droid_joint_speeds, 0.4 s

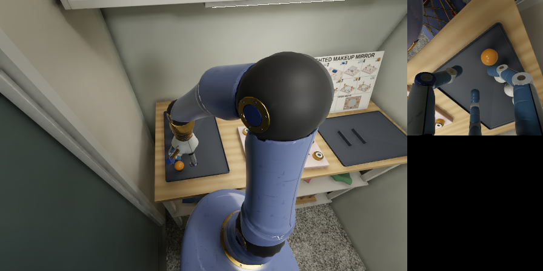R joints -16 10 12 128 -3 42 6, 358 154 109, 0 0 -100, 91 41 0, 51, tips 0 -33 147, 29 16 147, -29 17 146. Torso joints 531. Base. Camera 13 140 707, 59 -9 -80, -15 -99 0

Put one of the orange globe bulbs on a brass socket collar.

[-0.17, 0.21, 0.05, -0.11, -0.10, -0.09, 0.25, 0.64, 0.000, 0.000, 0.000, 0.000, 0.000, 0.000, 0.000, 0.000, 0.000, 0.000, 0.000, 0.000, 0.000]
